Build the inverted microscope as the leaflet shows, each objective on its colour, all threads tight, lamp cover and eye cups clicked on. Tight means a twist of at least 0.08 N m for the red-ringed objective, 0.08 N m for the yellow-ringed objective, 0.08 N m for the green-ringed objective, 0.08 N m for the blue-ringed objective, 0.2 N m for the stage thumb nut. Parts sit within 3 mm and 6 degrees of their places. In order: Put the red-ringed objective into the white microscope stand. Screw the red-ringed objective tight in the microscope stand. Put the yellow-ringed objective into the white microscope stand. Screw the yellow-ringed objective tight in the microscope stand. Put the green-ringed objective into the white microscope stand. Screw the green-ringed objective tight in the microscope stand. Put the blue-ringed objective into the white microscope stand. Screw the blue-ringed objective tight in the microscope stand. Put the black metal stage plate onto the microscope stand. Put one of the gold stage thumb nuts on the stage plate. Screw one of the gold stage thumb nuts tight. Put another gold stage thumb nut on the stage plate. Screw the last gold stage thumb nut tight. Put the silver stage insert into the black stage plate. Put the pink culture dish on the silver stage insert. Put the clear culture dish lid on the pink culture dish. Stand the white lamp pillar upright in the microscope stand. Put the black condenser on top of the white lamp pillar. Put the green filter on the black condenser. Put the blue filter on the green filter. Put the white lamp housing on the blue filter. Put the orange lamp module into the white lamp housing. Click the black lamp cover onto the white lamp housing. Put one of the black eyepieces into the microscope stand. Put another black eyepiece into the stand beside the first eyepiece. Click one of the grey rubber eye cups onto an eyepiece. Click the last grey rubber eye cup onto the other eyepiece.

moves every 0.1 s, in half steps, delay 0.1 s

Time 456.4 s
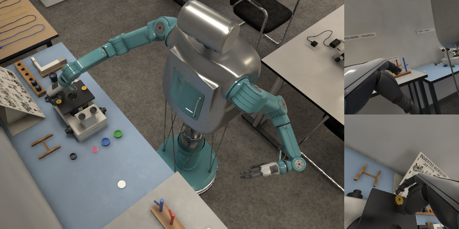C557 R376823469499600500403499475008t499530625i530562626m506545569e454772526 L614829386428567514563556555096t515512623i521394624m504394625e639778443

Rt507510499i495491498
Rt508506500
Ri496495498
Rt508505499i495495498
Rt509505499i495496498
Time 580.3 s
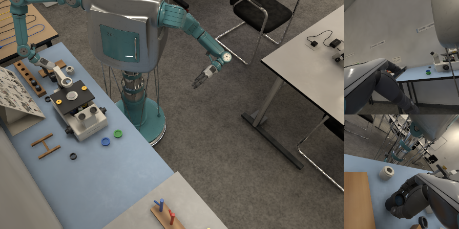C557 R345853539500600500598500480040t515517624i521573625m504573626e328743572 L555829517432567470520556581096t515512623i521394624m504394625e542778578

R501456498
R504438495498498499500
R508422490
R513408486500498500500
R520400479500496500500e504426518
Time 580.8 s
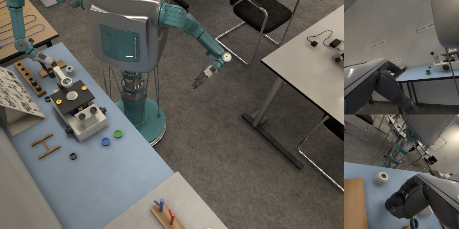C557 R346838538500600500598500481040t515517624i521572625m503573626e327727574 L555829517432567470520556581096t515512623i521394624m504394625e542778578

R526400473
R527402469501496498500
R528402467501496498500
R529404465501496498500
R533408465500496500500
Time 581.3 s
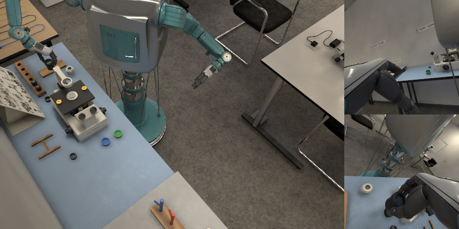C557 R353812530500600500599500485040t515517624i521572625m503573626e330711579 L555829517433567470520556581096t515512623i521394624m504394625e542778578

R534408463500496500500
R534408461501496498500
R534410461499496497500
R536410462499496497500
R540410459500496500500e499496491
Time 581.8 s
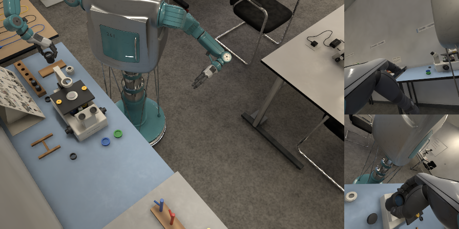C557 R362787520500600500599500488040t515517624i521572625m503573626e332705581 L555829517432567470520556581096t515512623i521394624m504394625e542778578

R543414454500496500500e490510480
R541428455501496498500
R534444461
R529456465501498498500e475582468
R528460467e473638449
